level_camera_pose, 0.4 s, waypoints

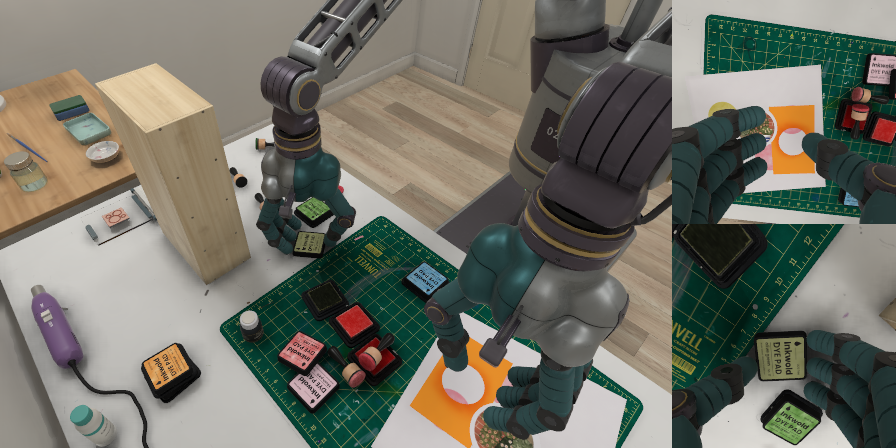R -68 677 621, 2 100 0, -98 2 19, 62, tips 0 -49 232, 37 40 235, 0 42 235, -37 39 235. L 185 522 234, -9 99 -10, -76 -1 65, 44, tips 0 38 232, 37 -35 235, 0 -35 235, -37 -35 234. Camera 707, -1 72 69, 100 1 0
R483669405502600500402502519062t500500500i500500500m500500500r500500500 L546630309491599490424499565044t500500500i500500500m500500500r500500500

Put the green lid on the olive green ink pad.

R483663404499600500401499515046t500504499i500498499m500498499r500499499 L546631309491599490424499565045
